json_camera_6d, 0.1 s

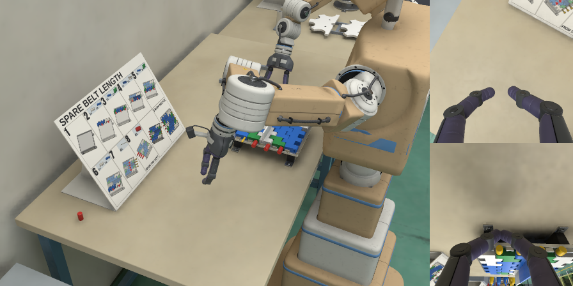R 205 -168 1697, -21 96 17, 91 26 -34, 0, tips 0 -7 146, 0 4 147. L -26 84 1254, -30 78 55, -13 -61 78, 19, tips 0 18 146, 0 -17 146. Base. Camera 1830, 0 -79 -61
{"right": {"position": [0.205, -0.168, 1.697], "rotation": [0.366, -0.081, 0.927, 0.907, 0.256, -0.336], "gripper": 0.000, "thumb": [0.000, -0.007, 0.146], "index": [0.000, 0.004, 0.147]}, "left": {"position": [-0.026, 0.084, 1.254], "rotation": [-0.944, -0.165, -0.286, -0.131, -0.609, 0.782], "gripper": 0.019, "thumb": [0.000, 0.018, 0.146], "index": [0.000, -0.017, 0.146]}, "base": [0.000, 0.000, 0.000]}

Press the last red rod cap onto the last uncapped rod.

{"right": {"position": [0.213, -0.178, 1.711], "rotation": [0.366, -0.082, 0.927, 0.907, 0.256, -0.335], "gripper": 0.000, "thumb": [0.000, -0.001, 0.143], "index": [0.000, -0.006, 0.142]}, "left": {"position": [-0.026, 0.083, 1.254], "rotation": [-0.944, -0.165, -0.286, -0.130, -0.609, 0.782], "gripper": 0.019, "thumb": [0.000, 0.017, 0.146], "index": [0.000, -0.018, 0.146]}, "base": [-0.001, 0.016, 0.003]}
